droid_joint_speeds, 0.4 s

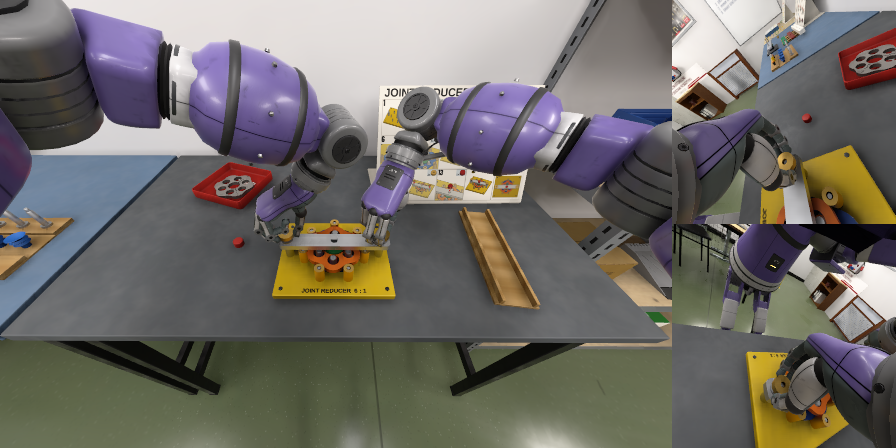R joints 120 31 -94 76 128 -91 -98, 489 -95 84, 0 0 -100, -78 62 0, 24, tips 15 28 124, 24 66 125, 6 66 125, -10 40 65. L joints 140 12 -121 90 105 -101 170, 490 101 85, 0 0 -100, 20 -98 0, 23, tips 15 -27 124, 23 -66 125, 6 -66 125, -10 -40 65. Torso joints 386. Base. Head 0 45. Camera 182 0 418, 71 0 -71, 0 -100 0

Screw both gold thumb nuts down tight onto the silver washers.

[0.05, 0.44, -0.05, 0.58, -0.10, 0.84, 1.12, 1.00, 0.014, 0.077, -0.060, -0.007, -0.053, -0.024, -0.002, -0.044, -0.025, 0.000, 0.000, -0.007, 0.16, 0.17, -0.05, 0.62, -0.61, 0.31, -0.72, 0.95, 0.015, -0.080, -0.061, -0.005, 0.050, -0.022, -0.002, 0.049, -0.025, 0.000, 0.000, -0.007, 0.000, 0.000, 0.000, 0.000, 0.00, 0.00]
